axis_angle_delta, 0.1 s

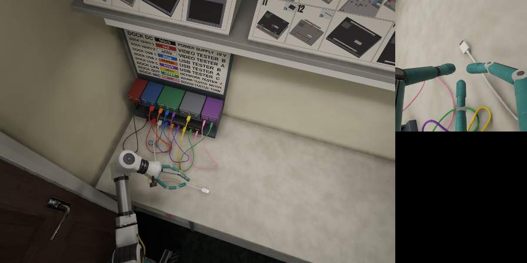R 550 -172 73, 17 -79 -59, -14 57 -81, 20, tips 0 -16 200, 14 8 199, -14 8 199. Base. Camera 300 -313 1097, 44 15 -88, 34 -94 1

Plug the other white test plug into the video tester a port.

position: 0.0 -1.4 -1.3; rotation: 0.35 0.00 -0.94 5.9; gripper: 2.0; thumb: 0.0 0.0 0.0; index: 0.0 0.0 0.0; middle: 0.0 0.0 0.0
base: 0.0 0.0 0.0
